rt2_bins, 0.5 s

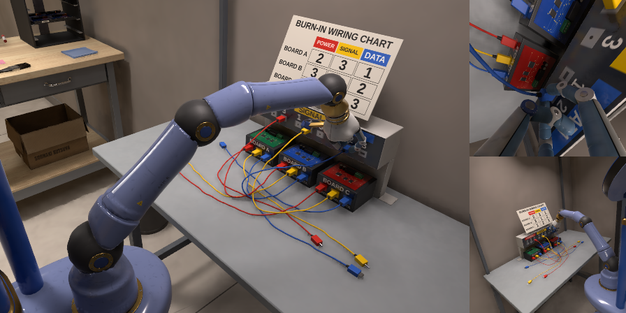R 736 -163 1031, 55 1 -83, 83 -3 55, 21, tips 0 28 101, 14 -2 142, -14 1 142. Base. Camera -134 -618 1569, 59 61 -53, 73 -68 3

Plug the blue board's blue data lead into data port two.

0 122 128 128 128 128 128 221 128 128 127 143 131 133 113 133 134 128 128 128
